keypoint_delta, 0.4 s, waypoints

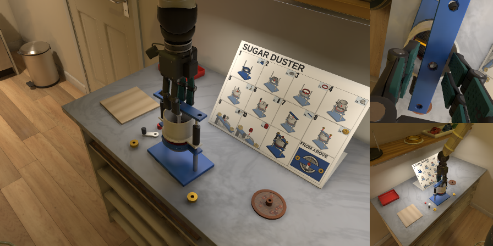R -15 454 619, 0 100 0, 68 0 73, 43. Base. Camera 680, 0 65 76, 100 0 0

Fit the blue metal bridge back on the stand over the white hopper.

R499501500515499516487499485 B500500500
